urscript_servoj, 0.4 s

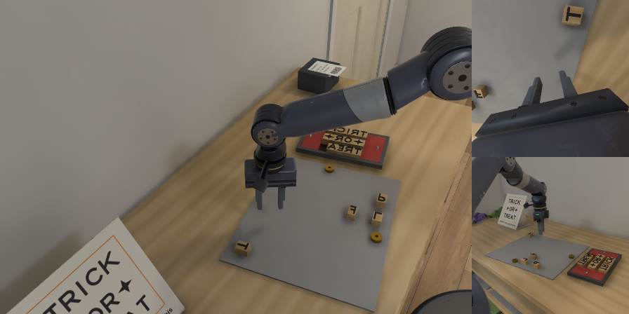R joints -35 67 42 0 69 80, 584 362 867, 2 1 -100, 71 70 2, 38. Torso joints 505. Camera 138 851 1553, 58 -52 -63, -71 -70 -7
servoj([-0.6034, 1.1686, 0.7383, -0.0012, 1.2120, 1.3968])
rq_move(168)
set_torso([0.505])

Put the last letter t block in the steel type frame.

servoj([-0.7235, 1.3526, 0.3694, -0.0006, 1.3905, 1.8516])
rq_move(156)
